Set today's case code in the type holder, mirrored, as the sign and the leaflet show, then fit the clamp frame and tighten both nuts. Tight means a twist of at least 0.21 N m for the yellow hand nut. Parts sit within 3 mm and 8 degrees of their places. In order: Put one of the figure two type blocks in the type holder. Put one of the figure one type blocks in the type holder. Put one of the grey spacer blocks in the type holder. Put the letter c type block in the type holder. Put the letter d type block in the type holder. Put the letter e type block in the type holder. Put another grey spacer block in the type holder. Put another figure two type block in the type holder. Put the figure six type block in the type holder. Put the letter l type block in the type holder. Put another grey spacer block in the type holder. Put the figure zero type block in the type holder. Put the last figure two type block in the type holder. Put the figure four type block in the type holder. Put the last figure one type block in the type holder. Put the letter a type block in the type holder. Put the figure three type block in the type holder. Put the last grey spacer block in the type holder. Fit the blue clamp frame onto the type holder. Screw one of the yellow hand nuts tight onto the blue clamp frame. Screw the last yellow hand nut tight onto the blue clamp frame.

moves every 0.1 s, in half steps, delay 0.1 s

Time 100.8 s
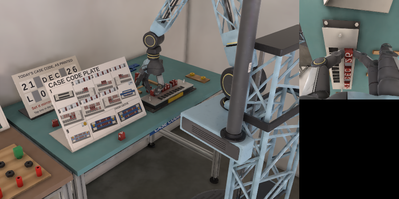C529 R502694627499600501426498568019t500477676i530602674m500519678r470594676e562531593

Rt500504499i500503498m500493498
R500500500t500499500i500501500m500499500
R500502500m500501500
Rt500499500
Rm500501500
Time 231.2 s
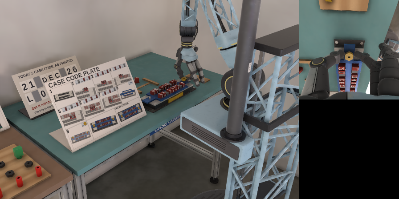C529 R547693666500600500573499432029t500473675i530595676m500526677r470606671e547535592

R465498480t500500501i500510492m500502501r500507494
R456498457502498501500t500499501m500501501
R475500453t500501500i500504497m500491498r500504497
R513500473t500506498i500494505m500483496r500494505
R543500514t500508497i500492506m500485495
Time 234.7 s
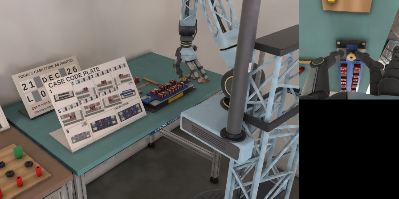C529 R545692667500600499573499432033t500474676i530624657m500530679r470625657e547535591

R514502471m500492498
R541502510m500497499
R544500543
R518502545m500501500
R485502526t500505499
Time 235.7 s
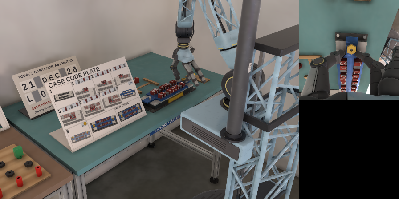C529 R542693662500600500573500432030t500473676i530624657m500527678r470625657e546534588

R546498544m500499500
R518502545
R484500525t500505498
R455498488t500502499
R452500460
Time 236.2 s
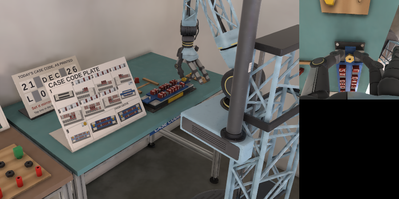C529 R548693668500600499573500432028t500472676i530624657m500524678r470625657e547536593

R477500454
R516500472t500499500m500491498
R546500510m500497499
R548498540m500499500
R522500543
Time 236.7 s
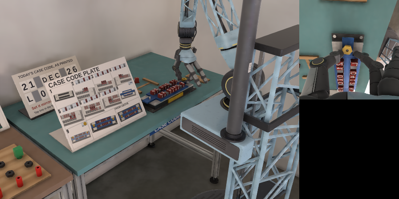C529 R545693662500600500573500432031t500470676i530624657m500524678r470625657e547534589

R488498526t500505499
R458498487t500502500m500501500
R455500459
R480500454m500495499
R513502473m500493499
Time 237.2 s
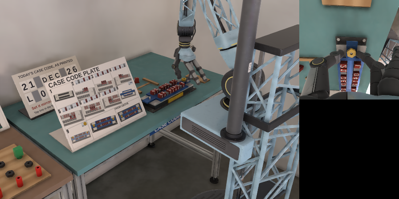C529 R543692664500600500573500432033t500473676i530624657m500530679r470625657e546535589

R544500509m500498500
R546498539
R521500545
R487500527t500506499
R459500490
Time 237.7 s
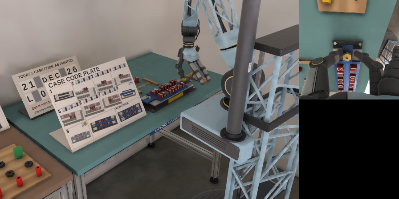C529 R549692667500600500573500432030t500471676i530624657m500524678r470625657e548535592

R455500464t500501500
R468498468
Rm500493498
Rm500496499
hold
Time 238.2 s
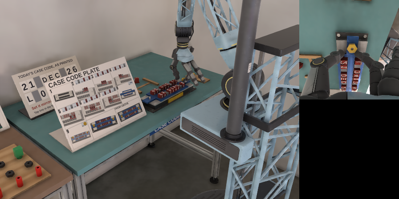C529 R541692663500600500573500432029t500473676i530624657m500526678r470625657e545535588

R502500497
R513502487
R526500486
R542498513m500500499
R544498543m500501500e517504532
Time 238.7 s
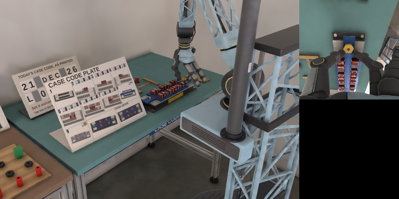C529 R543693661500600500573500432027t500473676i530624657m500524678r470625657e547534587

R520502546
R484502525t500505499
R455502485t500502499
R454502456
R480502454m500494499
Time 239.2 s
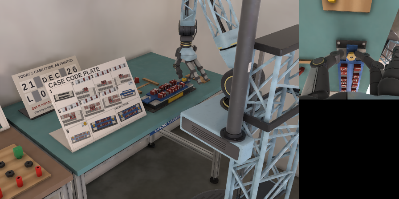C529 R545693667500600499573499432034t500473676i530624657m500530679r470625657e546535592

R515500474m500493499
R543500514m500498500
R544498543
R520502546
R485500526t500505499
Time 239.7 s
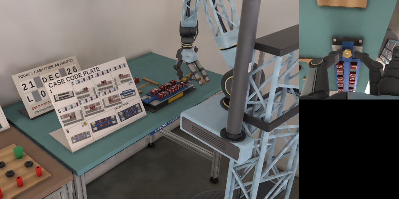C529 R548693665500600500573500432031t500469676i530624657m500524678r470625657e548534591

R457500486t500502500
R453500455
R478500453
R515500474m500493498
R545500512m500498499
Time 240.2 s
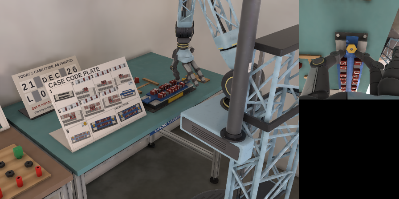C529 R541693661500600500573500432029t500473676i530624657m500526679r470625657e546534588

R545498541
R521500545
R487500527
R458500487
R454500456
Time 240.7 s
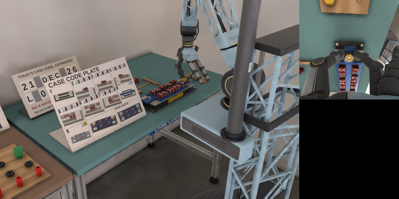C529 R548693668500600500573500432028t500472676i530624657m500524678r470625657e547536593

R481498452
R516498472m500493499
R543498514m500498500
R544498545
R522502547m500501500
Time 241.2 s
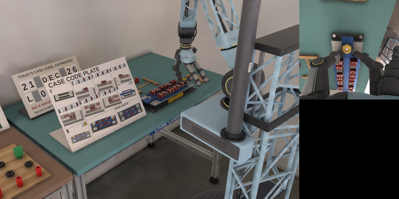C529 R545692662500600500574500432031t500470677i530624657m500524678r470625657e548534588

R487502527t500505498
R458502487t500502499
R456500457
R481500452
R516500472m500493499
